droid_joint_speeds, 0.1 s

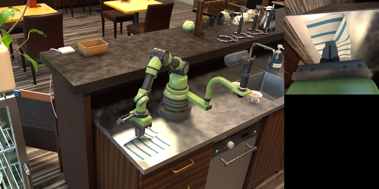R joints -22 54 91 -11 41 5, 332 136 881, 0 0 -100, 12 -99 0, 2. Camera 971 1003 1695, -52 -70 -49, -82 58 4

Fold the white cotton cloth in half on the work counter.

[-0.23, 0.46, -0.87, -0.14, 0.49, 1.24, 0.95]
